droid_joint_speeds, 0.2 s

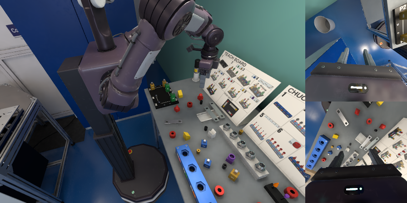R joints 148 15 -134 103 -54 49 -147, 469 -90 295, 0 0 -100, 67 74 0, 79. L joints 115 3 106 108 66 19 -48, 322 534 142, -1 0 -100, -43 -90 0, 46. Torso joints 785. Base. Camera 153 -627 707, 7 75 -66, 98 -19 -11

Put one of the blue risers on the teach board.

[-0.28, 0.30, 0.16, -0.01, -0.44, -0.30, 0.32, 0.33, 0.00, 0.00, 0.00, 0.00, 0.00, 0.00, 0.00, 0.59, -0.001, 0.000, 0.000, 0.00]
